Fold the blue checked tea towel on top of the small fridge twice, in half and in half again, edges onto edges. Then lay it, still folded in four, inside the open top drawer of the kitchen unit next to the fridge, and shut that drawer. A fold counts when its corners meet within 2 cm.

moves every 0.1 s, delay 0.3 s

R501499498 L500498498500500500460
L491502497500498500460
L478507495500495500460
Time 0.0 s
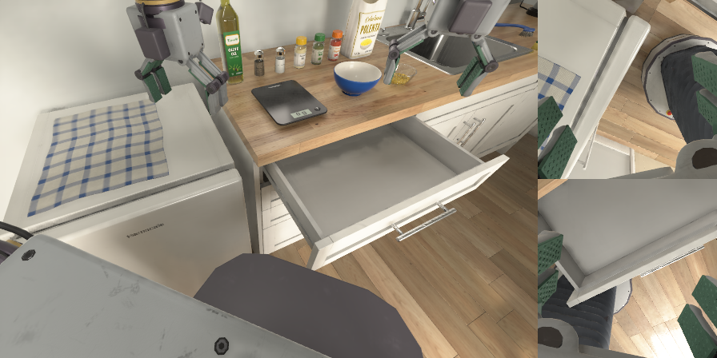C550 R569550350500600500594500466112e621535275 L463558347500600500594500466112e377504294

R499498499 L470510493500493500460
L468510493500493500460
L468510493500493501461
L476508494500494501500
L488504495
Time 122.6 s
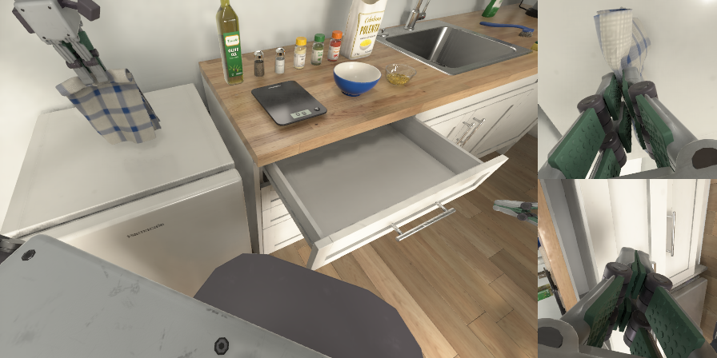C550 R636612324460554574486576437000e645551185 L402556377497598517528517406005e362516277

R498513504
R498503500
R499499499
hold
hold
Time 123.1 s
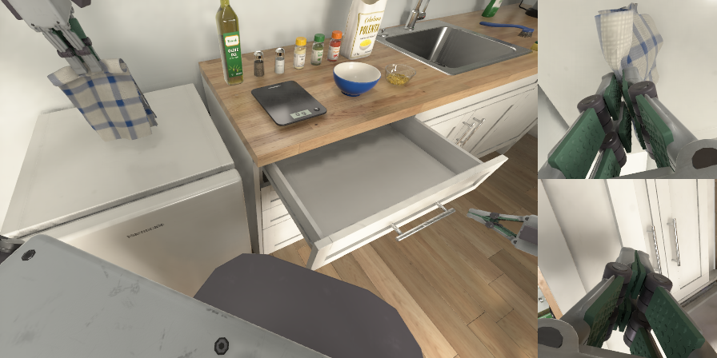C550 R636627328463550578473575439000e647556192 L402552377496598520527520406005e363515275

hold
R499498500
L499499499
hold
L499499499
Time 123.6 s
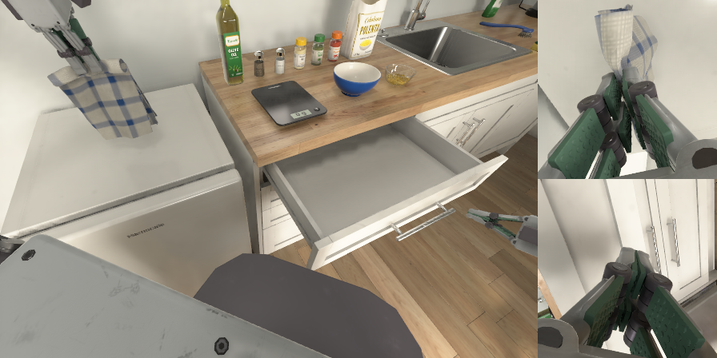C550 R635627328464550578474575439000e647556192 L402552377496598520527520406005e363515275

hold
hold
hold
hold
hold
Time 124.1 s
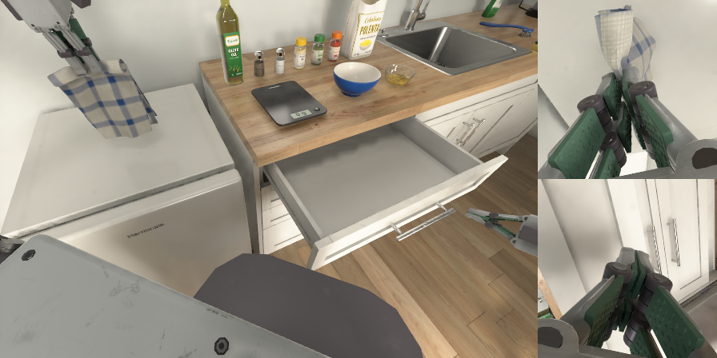C550 R635627328464550578474575439000e647556192 L402552377496598520527520406005e363515275

L500499499
L501499498501501500500
L502500497
L504501495501502500500
L505501494501503500500e497508501
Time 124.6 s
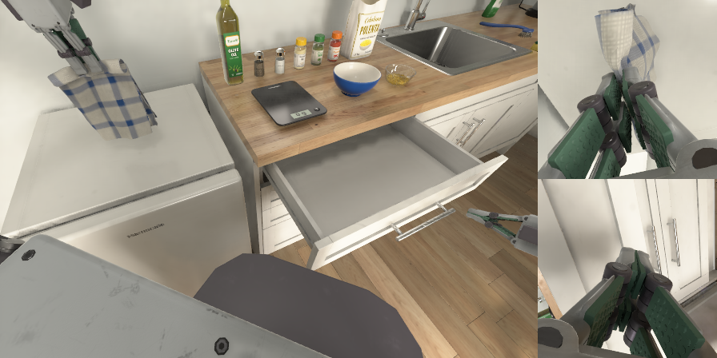C550 R635627328464550578474575439000e647556192 L402552377496598520527520406005e363515276

L507502493500503500500e496511503
L509503493500504500500e496511503
L511503492501505501500e496511503
L513503490501506500500e495515503
L516503489501507500500e495517505
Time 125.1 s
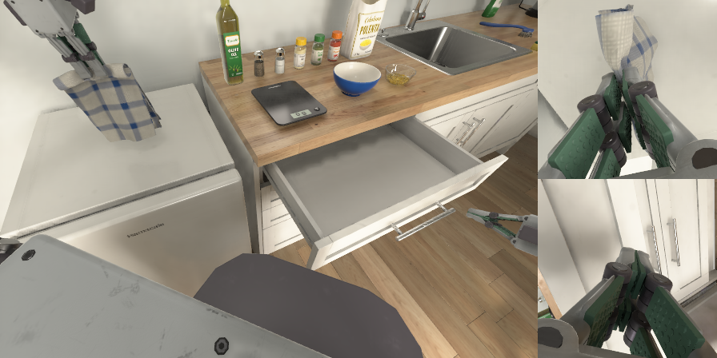C550 R635627328463550578474575439000e647556192 L405554375497598521522521405005e361518275

L519503489501508500500e495520508
L520502489501509500500e496521510
L522502488501510500500e497524513
L523501488501510500500e498524515
L523499488501510500500e499525517
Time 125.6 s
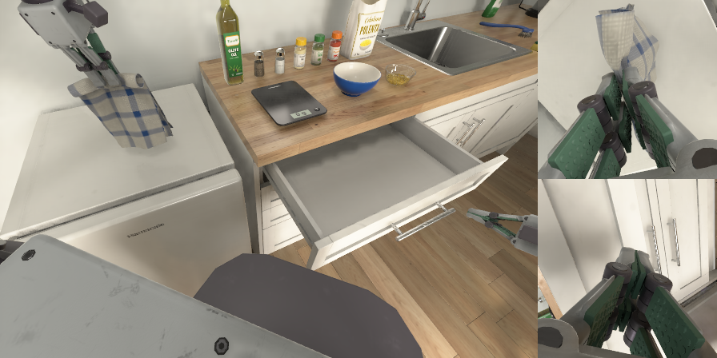C550 R635627328463550578474575439000e647556192 L414556370500597524509523403005e358526276

L522498488501510500500e501523518
L522498488501510500500e502522518
L522497488501510499500e504520519
L522496487501510499500e505518519
L522495487501510500500
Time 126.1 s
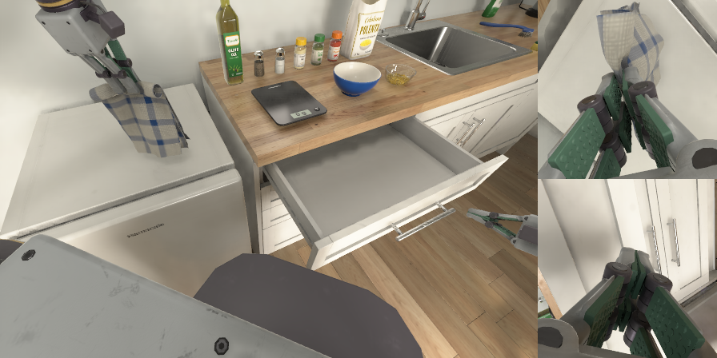C550 R635627328464550578474575439000e647556192 L427556364504597525491526404005e358537283

L521495487500510500500
L521495487500510499500
L520494487501510499500e507508514
L520493486501510499500e508506514
L519493486501510499500e508505514
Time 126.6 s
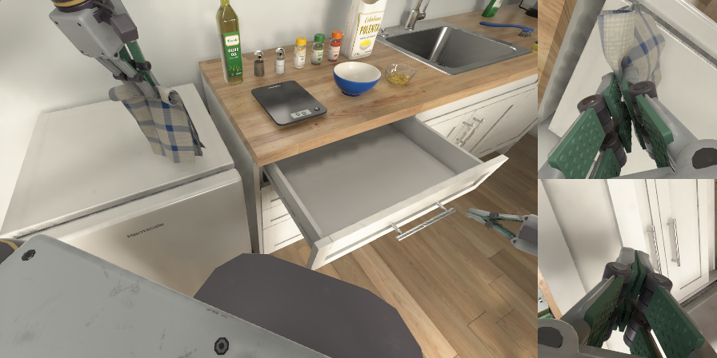C550 R635627328463550578474575439000e647556192 L439554357510596525473527408005e360546292

L517494487501509499500e507504513
Re500501502 L516494487501509499500e507503513
Re500502501 L514494487500508500500e507502512
L512494488500507500500e507501510
L511494490501507499500
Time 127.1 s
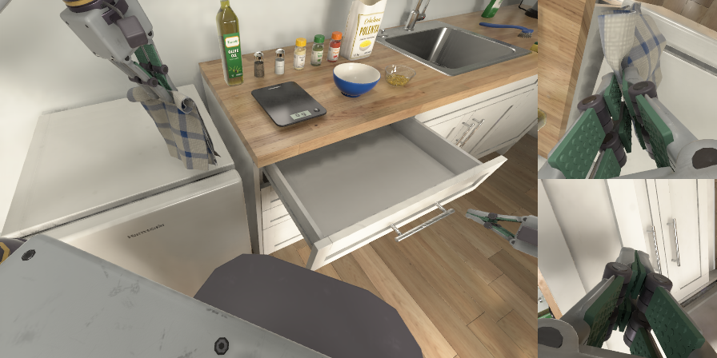C550 R635628328463550578474575439000e647556192 L450552350516596525457530414005e363550299

R499497500501500500500 L509496491501506499500
L506496493500504499500
L504497495500503500500
L502498497500502500500
hold
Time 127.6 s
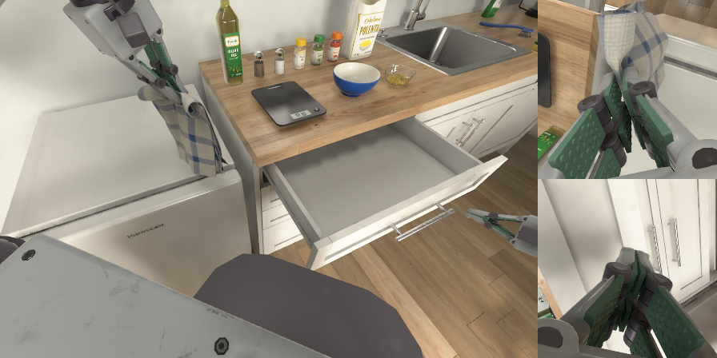C550 R635627329463550579473575440000e647556192 L456550345519595524447531421005e366550303

hold
hold
hold
hold
L498499499
hold
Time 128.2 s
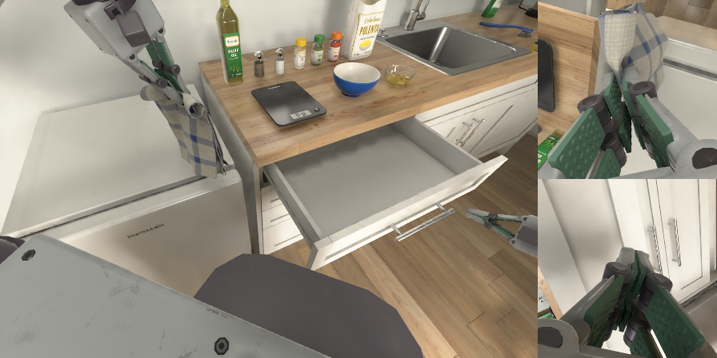C550 R635627329463550579473575440000e647556192 L457549344520595524446531422005e366550305

hold
hold
hold
hold
hold
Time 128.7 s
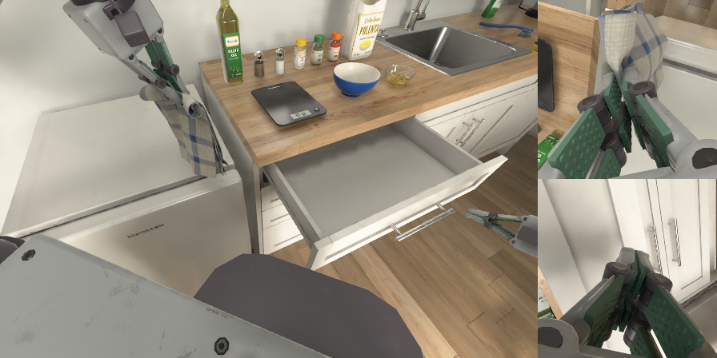C550 R635627329463550579474575440000e647556192 L457549344520595524446531422005e366550304

hold
hold
hold
hold
hold
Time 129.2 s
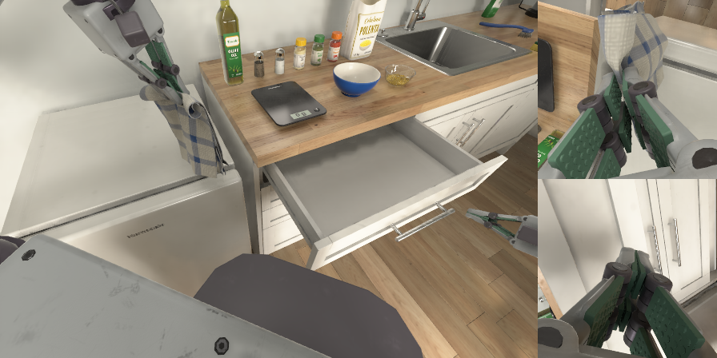C550 R635627329463550579473575440000e647556192 L457549344520595524446531422005e366550304

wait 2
L512499491500504501500
L526500483500508501500
L537501477501511502500
R500499499 L543502473500512502500e538505542
L545502474500513502500e537494537
Re500501502 L545501477500513502500e534484529
L547502485499512501500e532480525
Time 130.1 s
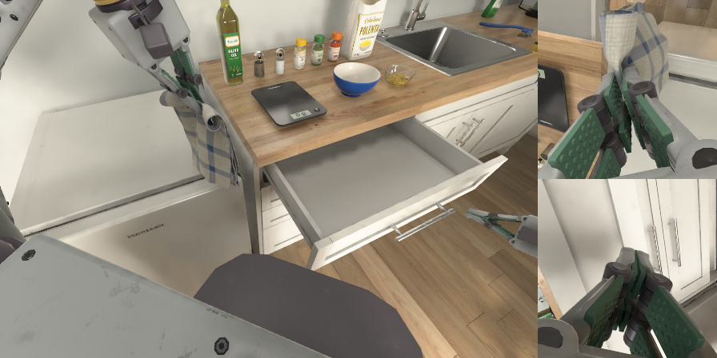C550 R635627329463550579474575440000e647556192 L470550336520596522436530429005e374553315

R499499499 L550505494499510500500e535478522
L551507503499509499500e537483520
L551508509499509499500
L550509513499508499500
L549510514500508500500
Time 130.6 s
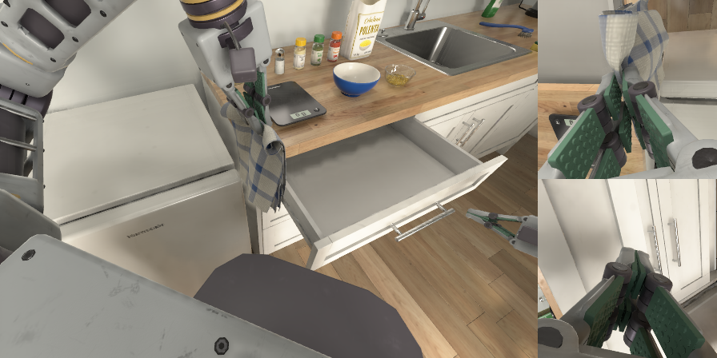C550 R635628328463550579473575440000e646556192 L496553329520597516421526444005e395545332

L549510515500508500500
L549510517500507499500
L546510520500504498500e537502507
L545511522501501497500e534500504
L544512523502500496500
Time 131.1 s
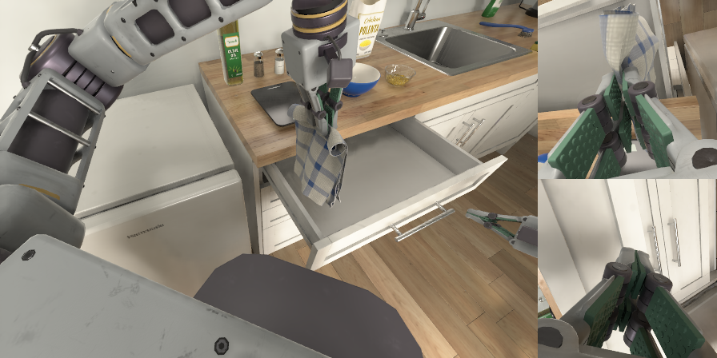C550 R635628328463550579473575440000e646556192 L525559336520597511413523457005e420543342

L545514523502500496500
L545513524502500496500
L546514525
L544514524501500497500
L541514521502500496500
